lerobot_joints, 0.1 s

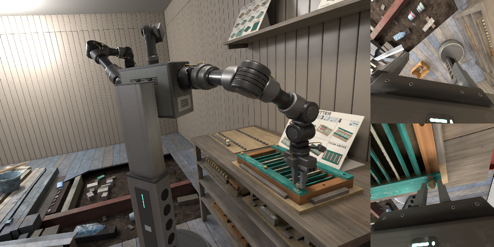R joints 90 128 -123 93 -56 -1 -86, -1 -706 98, 0 0 -100, -63 -78 0, 26. L joints 2 129 7 123 -73 37 130, 335 492 468, 0 0 -100, 0 -100 0, 110. Torso joints 885. Base. Camera -832 -779 560, 80 56 -24, 55 -83 -11
{"right_j1.pos": 89.7, "right_j2.pos": 128.3, "right_j3.pos": -123.5, "right_j4.pos": 93.4, "right_j5.pos": -56.3, "right_j6.pos": -1.5, "right_j7.pos": -86.4, "right_grip.pos": 23, "left_j1.pos": 1.7, "left_j2.pos": 129.1, "left_j3.pos": 7.4, "left_j4.pos": 122.7, "left_j5.pos": -73.2, "left_j6.pos": 36.9, "left_j7.pos": 130.2, "left_grip.pos": 100, "t1.pos": 884.7, "forward.pos": 0.0, "left.pos": 0.0, "turn_left.pos": 0.0}

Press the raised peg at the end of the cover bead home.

{"right_j1.pos": 89.2, "right_j2.pos": 128.3, "right_j3.pos": -122.9, "right_j4.pos": 93.6, "right_j5.pos": -56.5, "right_j6.pos": -1.3, "right_j7.pos": -86.3, "right_grip.pos": 28, "left_j1.pos": 1.7, "left_j2.pos": 129.1, "left_j3.pos": 7.4, "left_j4.pos": 122.8, "left_j5.pos": -73.2, "left_j6.pos": 36.9, "left_j7.pos": 130.3, "left_grip.pos": 100, "t1.pos": 884.9, "forward.pos": -0.1, "left.pos": 0.0, "turn_left.pos": 0.0}
